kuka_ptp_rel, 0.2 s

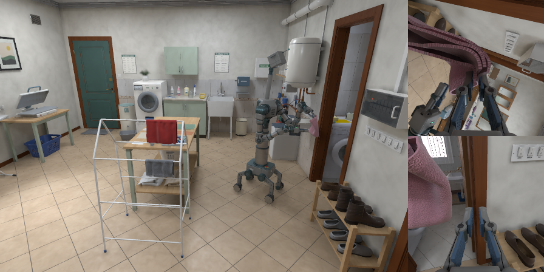R joints -1 -4 -11 130 -165 38 -17, 514 -93 968, 94 35 0, 35 -94 0, 10. L joints 43 4 -15 129 27 -99 -72, 532 60 1095, 75 -49 -45, 48 -6 88, 9. Torso joints 322. Base. Camera 999 -2645 1711, -56 77 -32, 81 59 0

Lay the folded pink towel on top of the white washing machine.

R: PTP_REL {A1 0.04, A2 0.00, A3 0.01, A4 -0.07, A5 0.01, A6 0.00, A7 0.00}
L: PTP_REL {A1 0.00, A2 0.00, A3 0.01, A4 -0.08, A5 0.01, A6 0.06, A7 -0.03}
L: GRIP(4.8)
SET_base({forward 37.7, left 2.4, turn_left 6.55})
